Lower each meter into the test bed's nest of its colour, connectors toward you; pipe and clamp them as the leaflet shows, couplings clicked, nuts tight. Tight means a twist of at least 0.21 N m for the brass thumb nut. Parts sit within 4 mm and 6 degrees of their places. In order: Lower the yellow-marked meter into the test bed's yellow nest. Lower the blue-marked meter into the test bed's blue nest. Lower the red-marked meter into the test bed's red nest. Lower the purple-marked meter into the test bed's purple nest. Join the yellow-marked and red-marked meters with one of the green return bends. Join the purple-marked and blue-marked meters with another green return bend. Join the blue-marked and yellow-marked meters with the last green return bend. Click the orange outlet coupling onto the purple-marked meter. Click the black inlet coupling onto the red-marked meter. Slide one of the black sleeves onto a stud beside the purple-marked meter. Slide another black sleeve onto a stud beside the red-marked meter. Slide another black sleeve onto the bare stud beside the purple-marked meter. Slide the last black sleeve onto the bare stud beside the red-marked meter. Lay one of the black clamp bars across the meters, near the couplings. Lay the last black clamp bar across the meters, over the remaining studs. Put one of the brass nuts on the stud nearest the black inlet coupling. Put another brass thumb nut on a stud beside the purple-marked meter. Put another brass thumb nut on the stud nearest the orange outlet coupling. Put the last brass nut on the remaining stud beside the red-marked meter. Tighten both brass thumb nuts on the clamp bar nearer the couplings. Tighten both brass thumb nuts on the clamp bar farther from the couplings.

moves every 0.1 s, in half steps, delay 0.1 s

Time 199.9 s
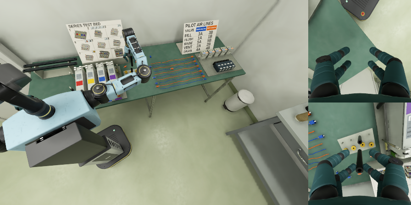C564 R465685442502600499401501483042t519470631i519529631m481514628r481485629e496647372 L314697332500600499457499410043t519529631i519470631m481471631r481529631e272650266

R436454494500386500500
R438454495500384500500
R438454495500384500500e472488533
R438452493500384500500e470484534
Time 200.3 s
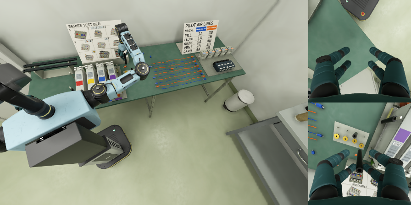C564 R454678440502600500429501429042t519470631i519529631m481514628r481485629e493646376 L314697332500600499457499410043t519529631i519470631m481471631r481529631e272650266

R438454493500384500500e470482532
R438454493500388500500e470482532 Le498496501
R444460493500398500500e469484528
R450464494500414500500
